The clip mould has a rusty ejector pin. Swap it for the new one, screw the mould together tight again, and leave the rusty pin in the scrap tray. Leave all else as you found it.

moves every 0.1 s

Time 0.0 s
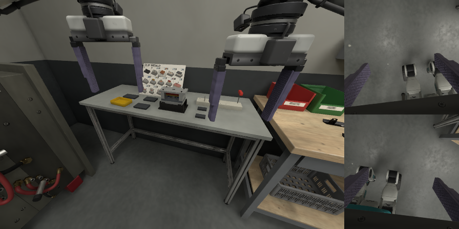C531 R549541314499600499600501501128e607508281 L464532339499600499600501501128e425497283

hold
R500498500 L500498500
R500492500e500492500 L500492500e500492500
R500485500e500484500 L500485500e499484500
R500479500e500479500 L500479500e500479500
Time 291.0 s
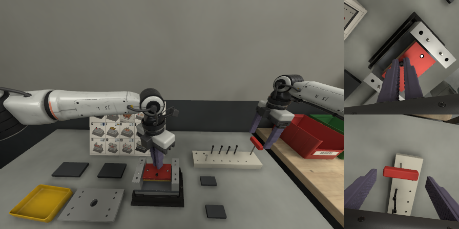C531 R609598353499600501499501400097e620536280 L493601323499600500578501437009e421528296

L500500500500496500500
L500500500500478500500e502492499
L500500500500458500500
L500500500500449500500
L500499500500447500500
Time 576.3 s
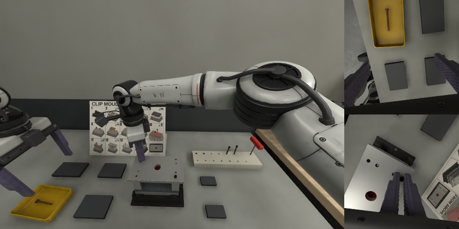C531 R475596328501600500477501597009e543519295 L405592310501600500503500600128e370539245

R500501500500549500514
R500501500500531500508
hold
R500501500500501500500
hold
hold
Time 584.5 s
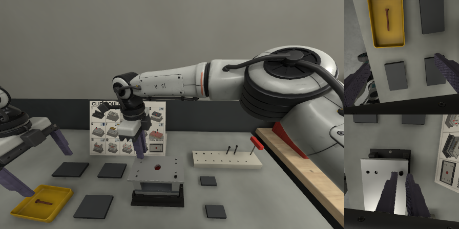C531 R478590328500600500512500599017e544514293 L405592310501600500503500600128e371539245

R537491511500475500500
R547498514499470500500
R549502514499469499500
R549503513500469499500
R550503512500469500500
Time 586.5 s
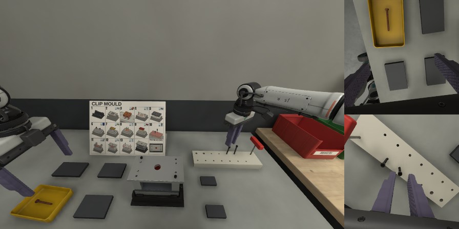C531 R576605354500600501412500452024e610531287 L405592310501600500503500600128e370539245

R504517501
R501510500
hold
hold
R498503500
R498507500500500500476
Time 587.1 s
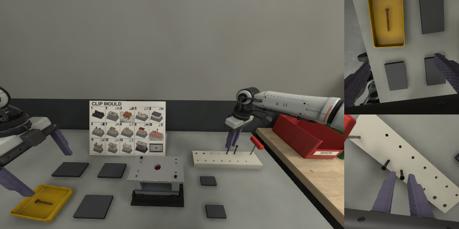C531 R578610354500600501413501450024e610533287 L405592310501600500503500600128e370539245

hold
hold
R500500500
hold
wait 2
R500499500
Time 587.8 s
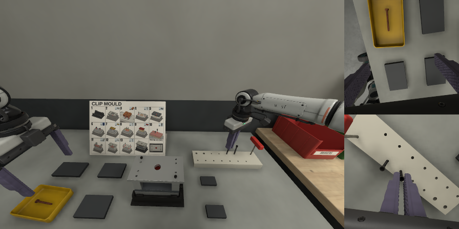C531 R577612354501600501414501450009e610533288 L405592310501600500503500600128e370539245

R500498500
R500497500
R500496500
R500495500
R500493500
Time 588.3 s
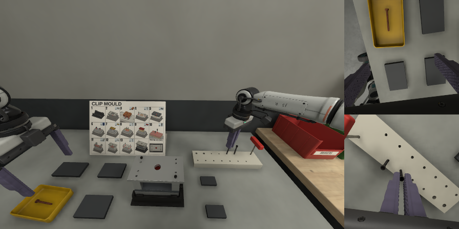C531 R577609354501600501414501450009e610533287 L405592310501600500503500600128e370539245

R500490500
R500486501
R500484501
R500485500
R500491500
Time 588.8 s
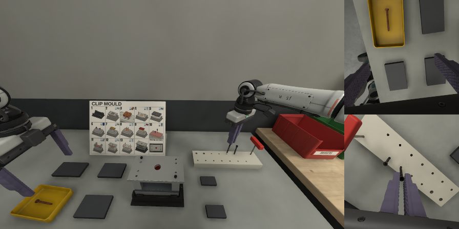C531 R577602354500600501414501450009e610530287 L405592310501600500503500600128e370539245

hold
hold
R500500500
R498499499500498500500
R489494495500487500500
R477487490500475500500
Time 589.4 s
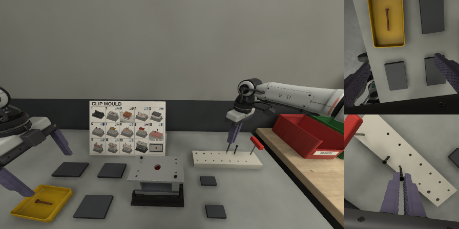C531 R575601353500600501418501443009e610529287 L405592310501600500503500600128e370539245

R466481485500464500500
R459478482499456500500e491488503
R457477482499454500500e488487504
R458478481499454500500e486488505
R458479481499453501500
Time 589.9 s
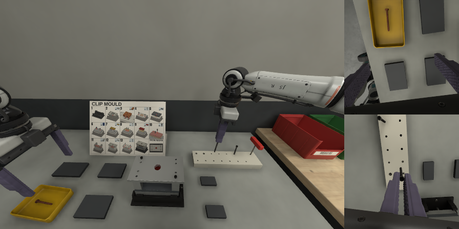C531 R557591345500600501476501403009e605523289 L405592310501600500503500600128e370539245

R457478480499453501500
R457477481500453500500
R458477481500453500500
R458477481499454500500
R458478481499454500500
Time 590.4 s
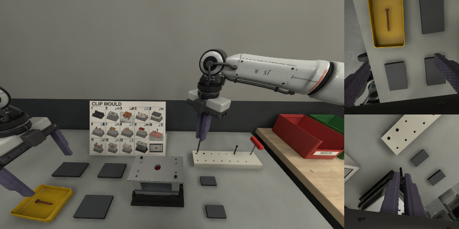C531 R534578335499600500562501421009e593519293 L405592310501600500503500600128e370539245

R457481481500453500500e472491506
R457485480500453500500e469492506
R455490481500453500500e467496506
R453495481500453501500
R452496479500454501500
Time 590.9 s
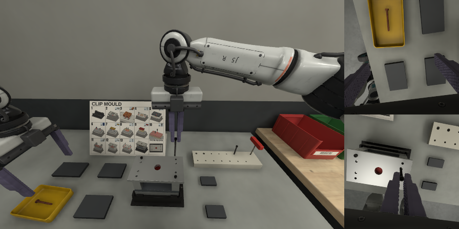C531 R510570325500600499600500500009e575516297 L405592310501600500503500600128e370539245

R453496478500454500500
R454496479500453500500
R456497479500453500500
R459500481500457501500
R465503484500463501500
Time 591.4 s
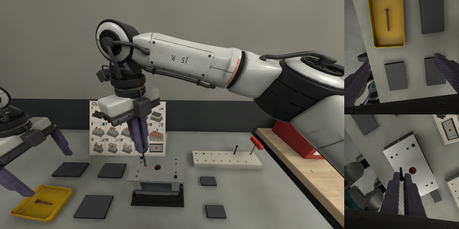C531 R484568313501600499563500578009e553517297 L405592310501600500503500600128e371539245

R478510490500478500500
R491515495
R498511499500499501500
hold
hold
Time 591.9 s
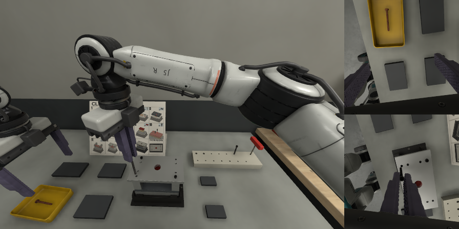C531 R475573310501600499539501592009e548520297 L405592310501600500503500600128e370539245

hold
R499504501
R499509502
R499510502
R499508501
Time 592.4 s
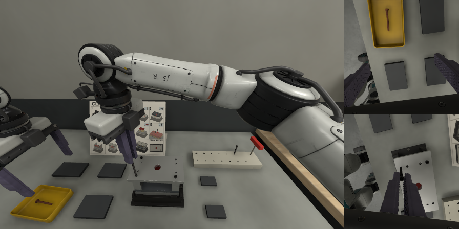C531 R475576310501600499540501592009e548522297 L405592310501600500503500600128e370539245

R499505500
R500504500
R501503500
R501504500
R500506500
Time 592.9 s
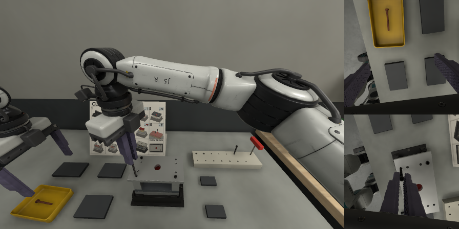C531 R475577311500600499540501592009e548522298 L405592310501600500503500600128e370539245

R500507500
hold
hold
hold
R500502500
R500498500
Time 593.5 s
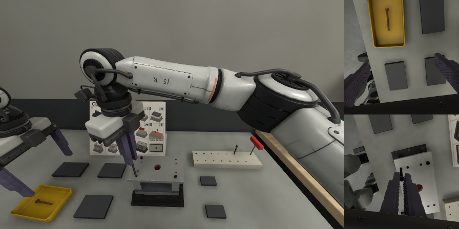C531 R474577310500600499540501592009e548523297 L405592310501600500503500600128e370539245

R501498500
R502498500
R502500501
R501502501
R500503500
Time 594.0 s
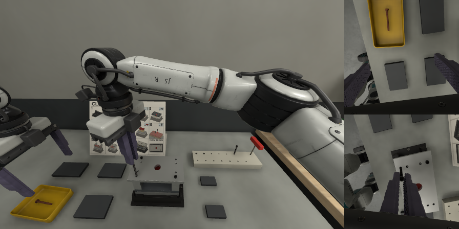C531 R475577310501600499540501592009e548522297 L405592310501600500503500600128e370539245

R500503500
R500504500
R500504500
R500503500
R500501500
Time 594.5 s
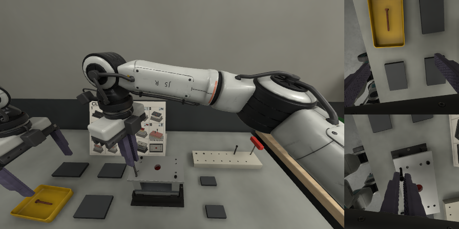C531 R475579310501600499540501592009e548523298 L405592310501600500503500600128e370539245

hold
hold
R499505499e500499500
R499512498
R499518498
R500523499
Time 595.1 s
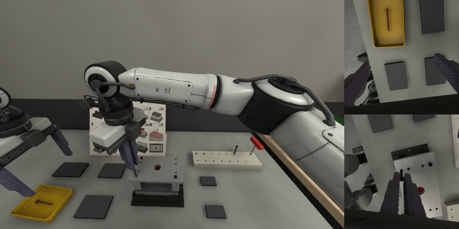C531 R475584310501600499540501592009e549525298 L405592310501600500503500600128e370539245

R500525499
R500525499
R500520500
R500515500500504500500
R500508500500522500500
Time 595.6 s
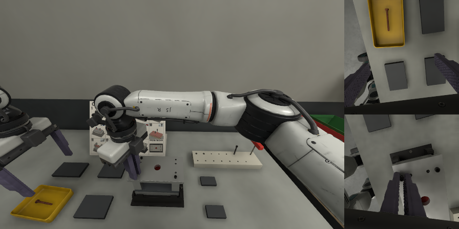C531 R475595310501600499540501591009e549531300 L405592310501600500503500600128e370539245

R500503499500542501500
R499501499500552500500
R499501499500553500500
R499501499500553500500
R499501499500553501500
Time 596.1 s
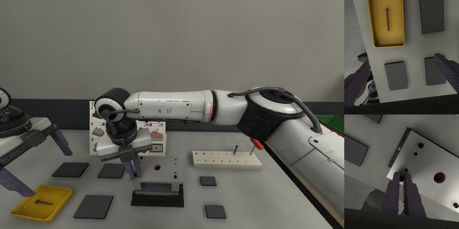C531 R476596309500600500598500521009e549529299 L404592310501600500503500600128e370539245

R499501499499553501500e500491498
R499501498499553501500
R499501499500553500500
R498501499500553500500
R498501499499553500500
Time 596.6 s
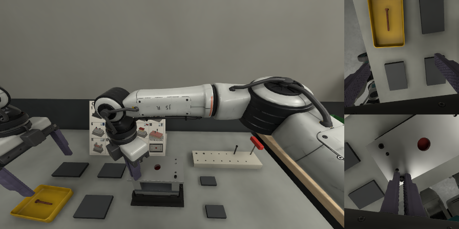C531 R476596308499600501569501428009e549524298 L404592310501600500503500600128e370539245

R498501499499553501500
R498501499500553501500
R498501499500553501500
R498501500500553500500
R498501500500553500500
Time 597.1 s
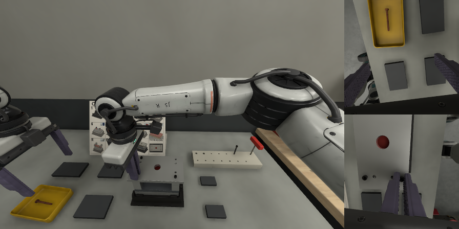C531 R475596308499600501485501401009e548521297 L404592310501600500503500600128e370539245

R497501500500553501500
R497502500500553501500
R498501501500553501500e496488495
R498501501500553500500
R498502501501553500500
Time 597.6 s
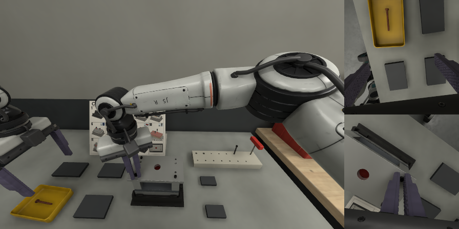C531 R474596308501600501405501470009e547515295 L404592310501600500503500600128e370539245

R498502501501554500500
R498502501500553501500
R499502501500553501500
R499502501501553500500
R499502501500553500500
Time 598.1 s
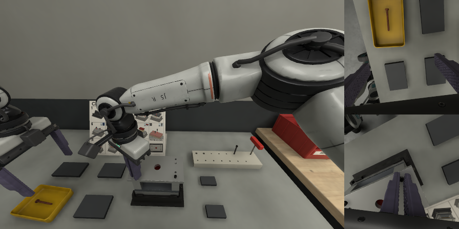C531 R474596309501600500425501566009e545509292 L404592310501600500503500600128e370539245

R499502501500553500500
R500502501500550500514
R500502501500531500508
hold
R500501501500501499500
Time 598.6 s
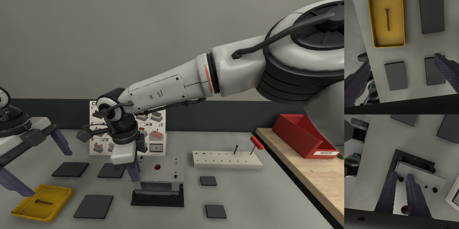C531 R475596310501600499483501599016e543505288 L405592310501600500503500600128e371539245

hold
hold
hold
R500500500500478500500
R500500500500456500500
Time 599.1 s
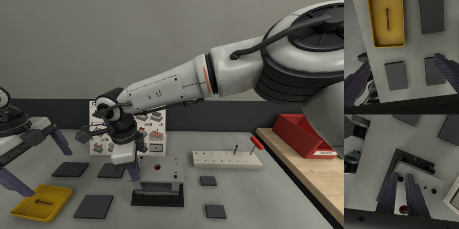C531 R474596310501600499470501595017e543506289 L405592310501600500503500600128e370539245

R500500500500448500500
R500500500500448500500
R500500500500448500500
R500499500500448500500
R500500500500448501500
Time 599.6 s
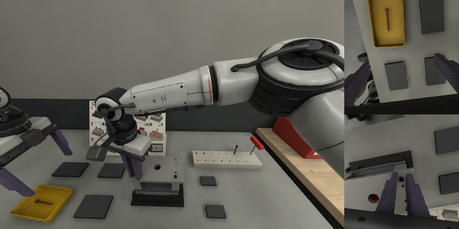C531 R474596309501600501404501527017e546513293 L405592310501600500503500600128e370539245

R500500499500448500500
R500500500500448500500e502507504
R500500500500448500500
R500500501500448500500
R500500500500448500500
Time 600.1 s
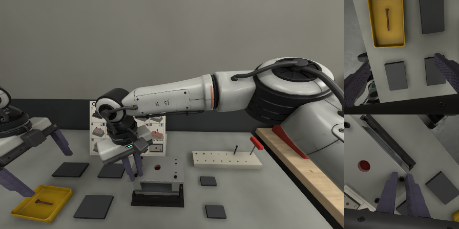C531 R475597308500600501425501433017e548518296 L405592310501600500503500600128e370539245

R499500500500448500500
R500500499500448500500
R499500500500448500500
R500501500500448500500
R500500500500448500500
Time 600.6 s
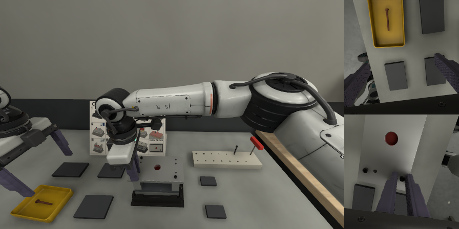C531 R475596308499600501516501401017e549523298 L405592310501600500503500600128e370539245

R501500500500448500500
R500500500500448500500
R500500500500448500500
R500500500500448499500
R500500500500448499500
